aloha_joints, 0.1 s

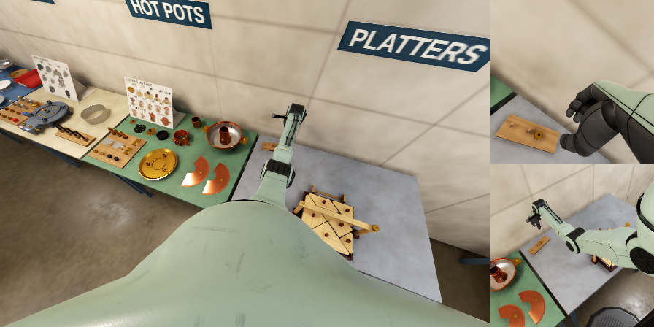R joints 21 45 53 1 -61 -1, 812 -262 1039, -1 0 -100, 94 -34 -1, 34, tips 20 29 149, 31 83 150, 8 83 150, -13 48 79. Torso joints 808. Base. Camera 100 -1 1775, 53 -1 -84, -1 -100 0
[0.371, 0.783, 0.921, 0.009, -1.067, -0.023, 0.30, 0.020, 0.029, 0.149, 0.031, 0.083, 0.150, 0.008, 0.083, 0.150, -0.013, 0.048, 0.079, 0.808, 0.000, 0.000, 0.000]

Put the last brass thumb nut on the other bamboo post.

[0.354, 0.825, 0.836, 0.019, -1.017, -0.035, 0.30, 0.020, 0.030, 0.149, 0.030, 0.083, 0.150, 0.008, 0.083, 0.150, -0.013, 0.048, 0.079, 0.808, 0.000, 0.000, 0.000]
